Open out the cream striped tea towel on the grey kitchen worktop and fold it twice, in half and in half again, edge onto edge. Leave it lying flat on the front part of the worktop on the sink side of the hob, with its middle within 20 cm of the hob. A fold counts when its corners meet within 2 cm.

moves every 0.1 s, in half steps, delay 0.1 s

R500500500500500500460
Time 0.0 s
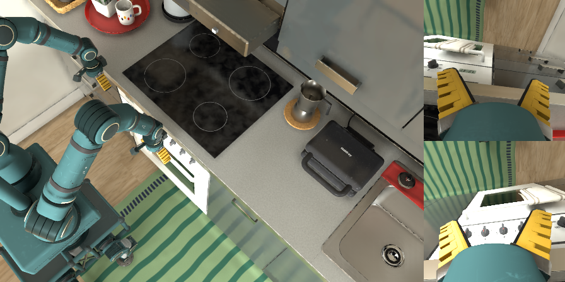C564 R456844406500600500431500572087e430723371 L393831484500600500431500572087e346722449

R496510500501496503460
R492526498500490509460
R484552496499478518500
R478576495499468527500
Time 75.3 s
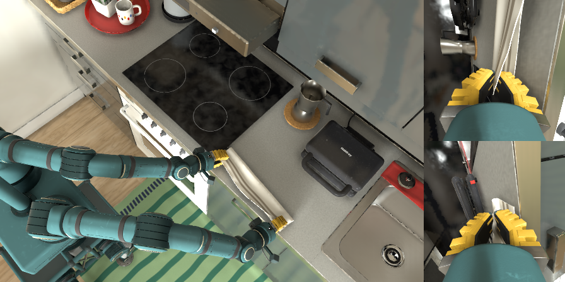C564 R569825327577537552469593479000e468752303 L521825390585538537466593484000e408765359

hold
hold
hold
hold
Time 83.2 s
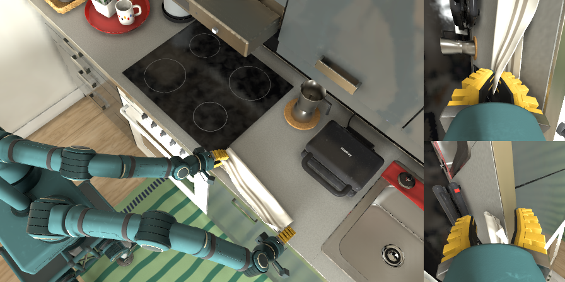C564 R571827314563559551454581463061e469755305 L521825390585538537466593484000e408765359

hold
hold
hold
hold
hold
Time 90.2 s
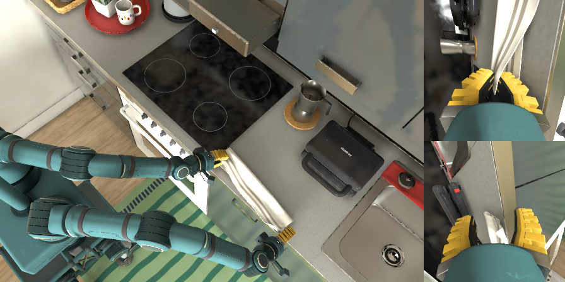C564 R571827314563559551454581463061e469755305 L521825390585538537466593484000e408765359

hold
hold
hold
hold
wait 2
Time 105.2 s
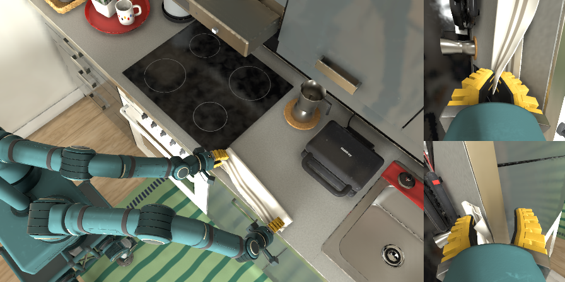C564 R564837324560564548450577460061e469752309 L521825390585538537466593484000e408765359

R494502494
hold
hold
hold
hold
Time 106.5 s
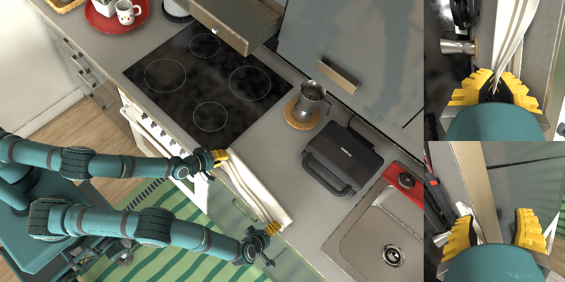C564 R561839322560564548450577460062e469752307 L521825390585538537466593484000e408765359

R502498501
hold
hold
hold
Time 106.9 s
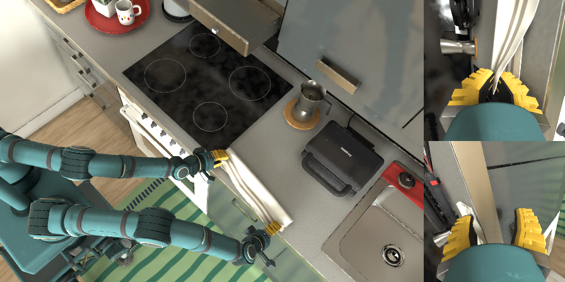C564 R562839322560564548450577460061e469752307 L521825390585538537466593484000e408765359

hold
hold
hold
hold
R496502498
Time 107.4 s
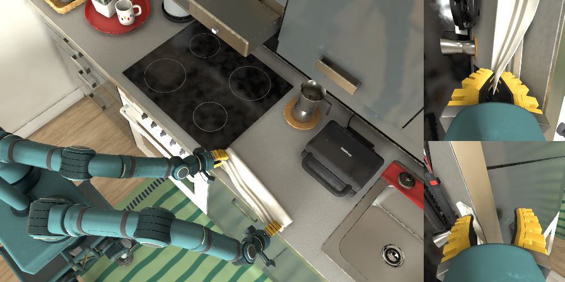C564 R562839322560564548450577460061e469752307 L521825390585538537466593484000e408765359

R494502494
R491500491
R491500488
R490502490
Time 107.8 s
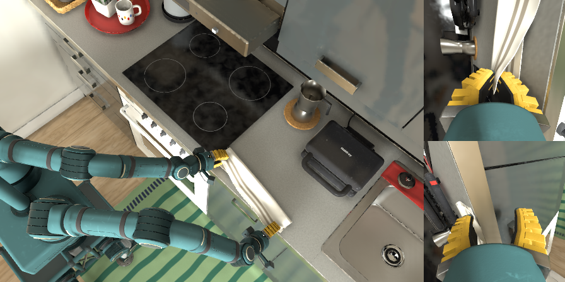C564 R560839321560564548450577460061e468752306 L521825390585538537466593484000e408765359

R491502491
hold
hold
hold
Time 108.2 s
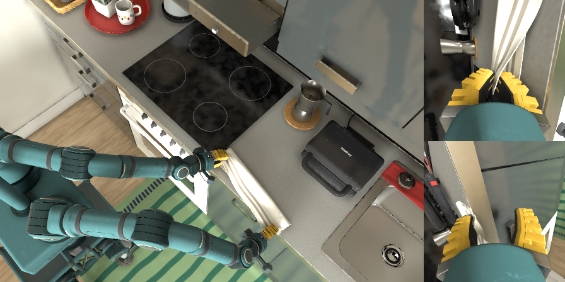C564 R559839319560564548450577460062e468751305 L521825390585538537466593484000e408765359

hold
hold
hold
hold
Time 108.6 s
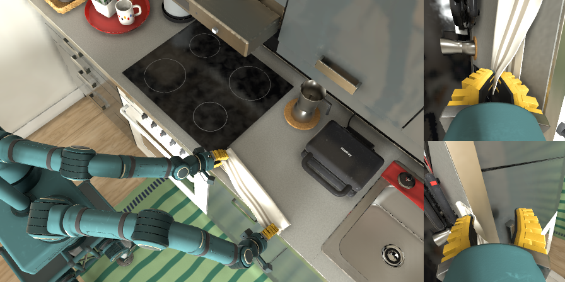C564 R559839319560564548450577460062e468751305 L521825390585538537466593484000e408765359

hold
hold
hold
hold
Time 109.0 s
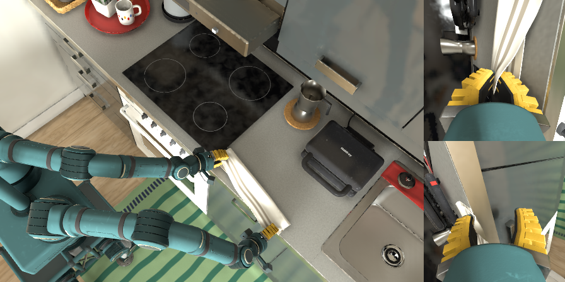C564 R559839319560564548450577460062e468751305 L521825390585538537466593484000e408765359

hold
hold
hold
hold
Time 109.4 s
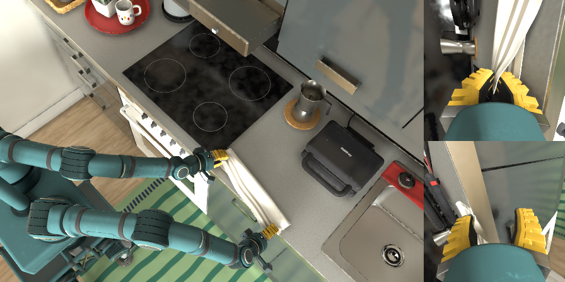C564 R559839319560564548450577460062e468751305 L521825390585538537466593484000e408765359

hold
hold
hold
hold
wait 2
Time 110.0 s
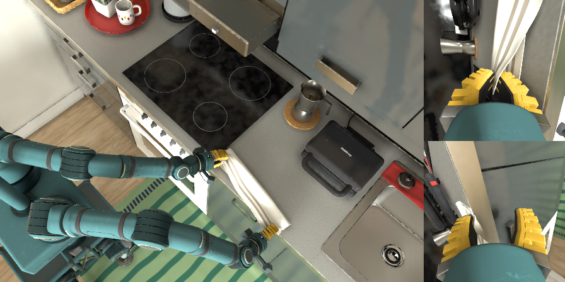C564 R559839319560564548450577460062e468751305 L521825390585538537466593484000e408765359

hold
hold
hold
hold
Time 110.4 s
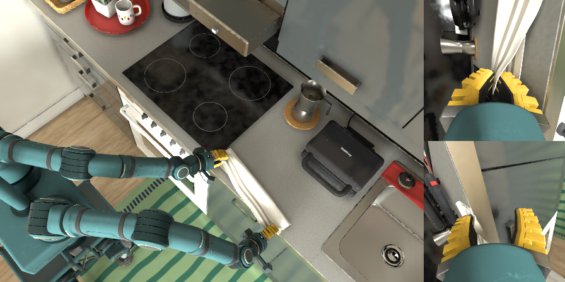C564 R559839319560564548450577460062e468751305 L521825390585538537466593484000e408765359

hold
hold
hold
hold
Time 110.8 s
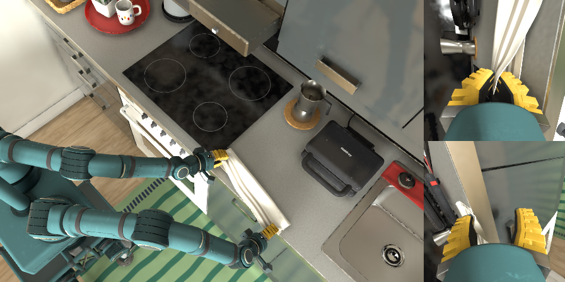C564 R559839319560564548450577460062e468751305 L521825390585538537466593484000e408765359

hold
hold
hold
hold
hold
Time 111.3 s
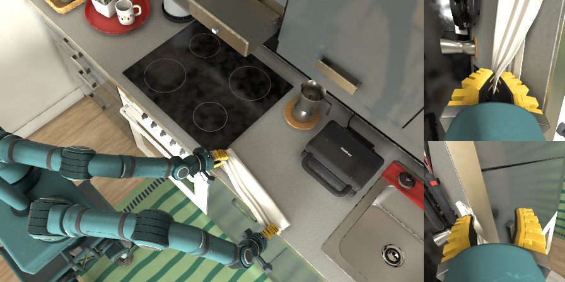C564 R559839319560564548450577460062e468751305 L521825390585538537466593484000e408765359

hold
hold
hold
hold
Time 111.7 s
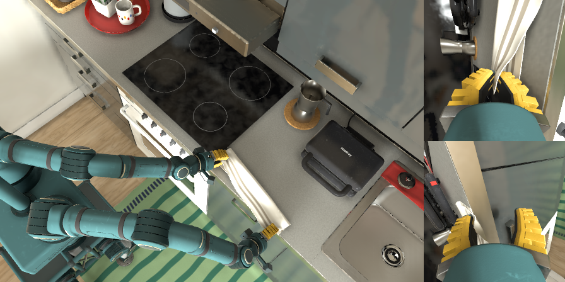C564 R559839319560564548450577460062e468751305 L521825390585538537466593484000e408765359

hold
hold
R504494502506500494491
R506486506511500488477
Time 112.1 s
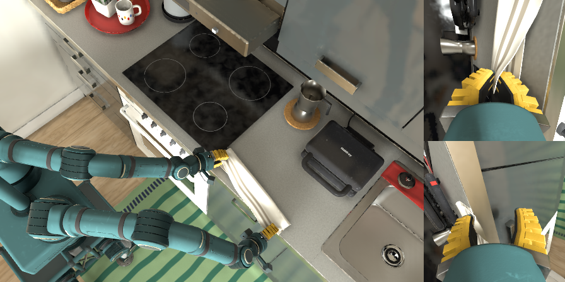C564 R559839319560564548450577460062e468751305 L521825390585538537466593484000e408765359

R508482506513500484500
R507482504514500483461
R507482504515500481500
R505482503515500481460
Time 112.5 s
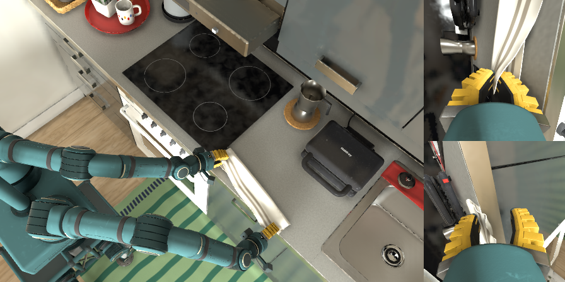C564 R560836320566554553458584466041e467751301 L521825390585538537466593484000e408765359

R503482504515500481500
R502482501513500484500
R503490499507500490500
R502496501
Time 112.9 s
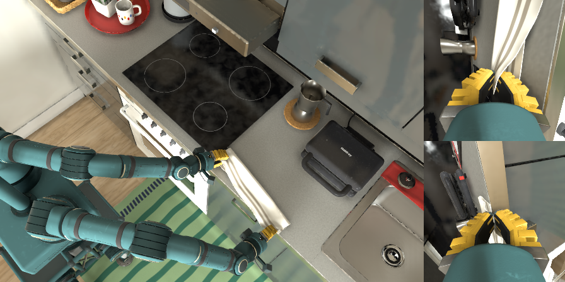C564 R561832321572540558469592475001e467753297 L521825390585538537466593484000e408765359

hold
R500498500
R500488500
R502476501
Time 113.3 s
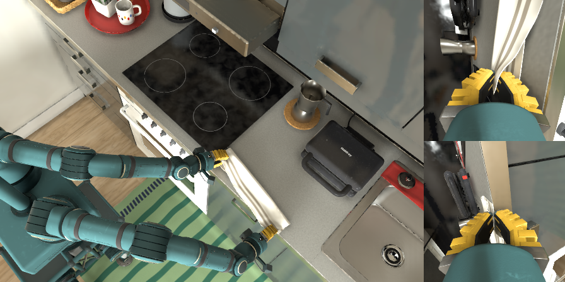C564 R561831321572538558471593476001e467753297 L521825390585538537466593484000e408765359

R504468505
R507468508
R506478506
hold
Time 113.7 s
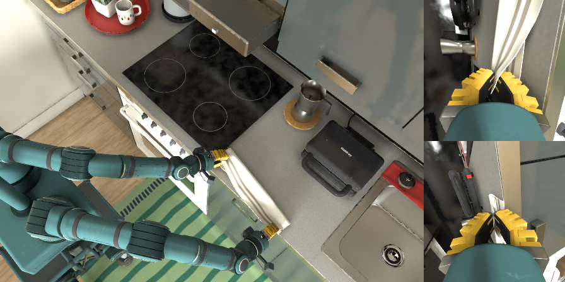C564 R562826321572538558471593476001e465749297 L521825390585538537466593484000e408765359

hold
hold
hold
hold
hold
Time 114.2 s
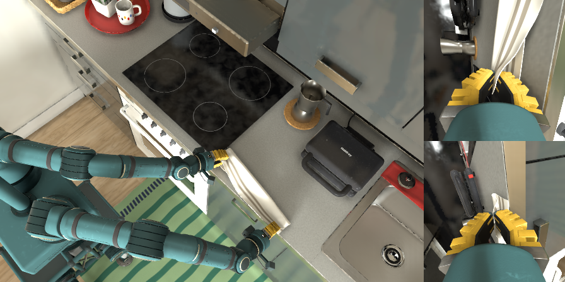C564 R562825322572538558471593476001e465749298 L521825390585538537466593484000e408765359

hold
hold
hold
hold
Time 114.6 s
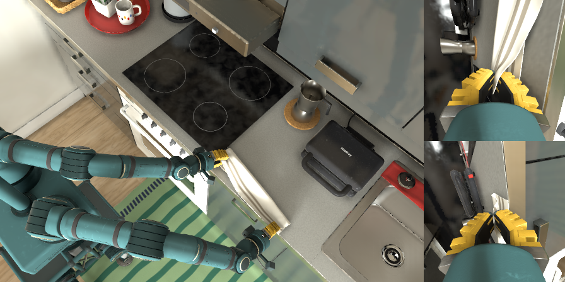C564 R562825322572538558471593476001e465749298 L521825390585538537466593484000e408765359

hold
hold
hold
hold
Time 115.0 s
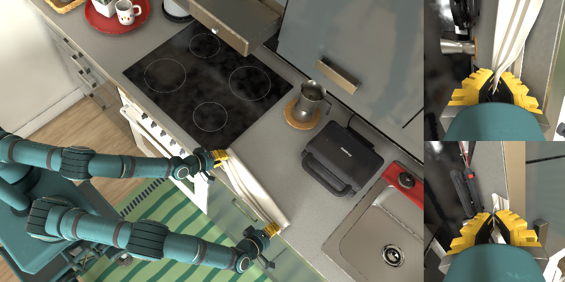C564 R562825322572538558471593476000e465749298 L521825390585538537466593484000e408765359

hold
hold
hold
hold
hold
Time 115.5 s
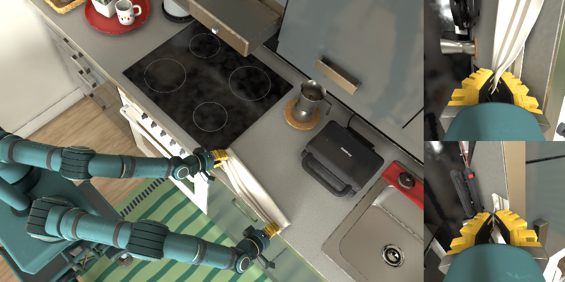C564 R562825322572538558471593476000e465749298 L521825390585538537466593484000e408765359

hold
hold
hold
hold
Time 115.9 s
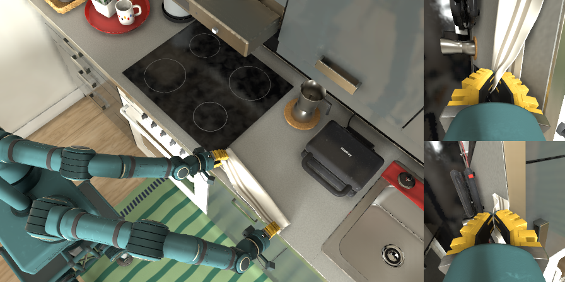C564 R562825322572538558471593476000e465749298 L521825390585538537466593484000e408765359

hold
hold
hold
hold
